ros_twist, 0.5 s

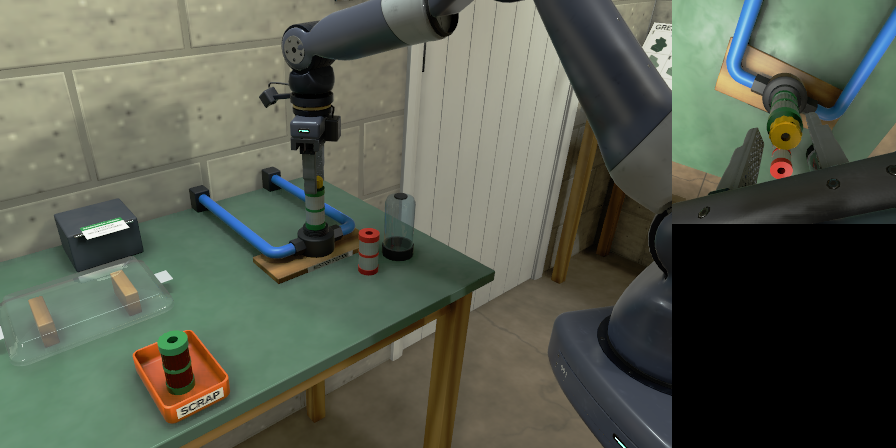R 433 -424 949, 0 0 -100, -38 -93 0, 45. Base. Camera 555 407 1305, -17 -87 -47, -98 19 -1

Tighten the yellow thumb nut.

twist: {linear: {x: 0.001, y: -0.002, z: 0.005}, angular: {x: 0.00, y: 0.00, z: 1.96}}
gripper: {position: 0.045}
cmd_vel: {linear: {x: 0.000, y: 0.000}, angular: {z: 0.000}}
